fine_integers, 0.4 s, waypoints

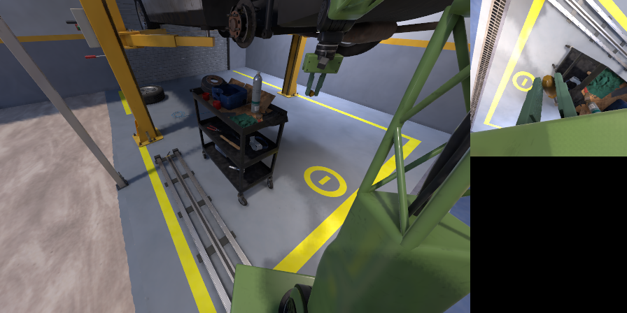R 680 -5 1108, 0 0 -100, 0 100 0, 22. Base. Head 8 42. Camera 23 206 1344, 74 10 -67, 14 -99 0
68023,-524,110803,28,31414,27,2215,0,0,0,1382,7318

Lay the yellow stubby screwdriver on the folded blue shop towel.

68005,-482,110804,27,31418,12,1342,-812,-593,-1350,1401,7330
